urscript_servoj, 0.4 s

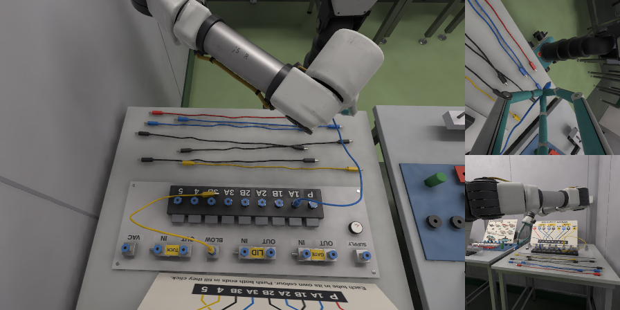R joints 100 55 -101 104 -58 86 115, 393 -130 137, -39 31 -87, -26 87 43, 0, tips 0 -4 200, 3 3 199, -4 4 200. Torso joints 309. Base. Camera 762 -381 654, -43 0 -90, 3 100 -1
servoj([1.7504, 0.9665, -1.7584, 1.8228, -1.0205, 1.4992, 2.0131])
rq_move(255)
set_thumb([0.000, -0.004, 0.200])
set_index([0.003, 0.003, 0.199])
set_middle([-0.004, 0.004, 0.200])
set_torso([0.309])
set_base([0.000, 0.000, 0.0000])

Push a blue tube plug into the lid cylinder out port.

servoj([1.8623, 1.0142, -1.6959, 1.7786, -1.1217, 1.5936, 1.8695])
rq_move(212)
set_thumb([0.000, 0.016, 0.191])
set_index([-0.019, -0.011, 0.187])
set_middle([0.022, -0.013, 0.186])
set_base([0.000, 0.000, -0.0002])
